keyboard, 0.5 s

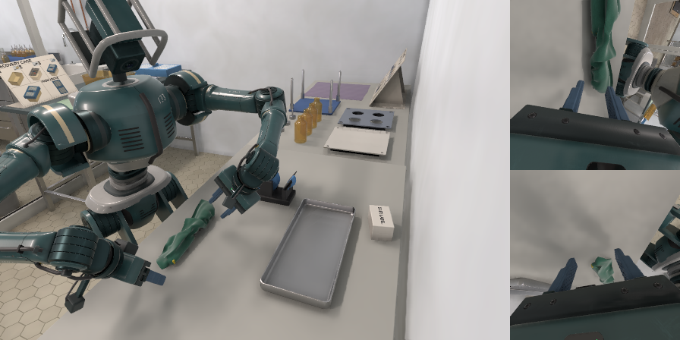R -263 525 516, 23 82 52, -91 0 41, 70. L -120 501 726, -57 75 33, -60 -66 45, 40. Base. Camera 1440, -2 48 88, 100 5 0

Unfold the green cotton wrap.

L> a11 r8 s1 k6 e11 l2
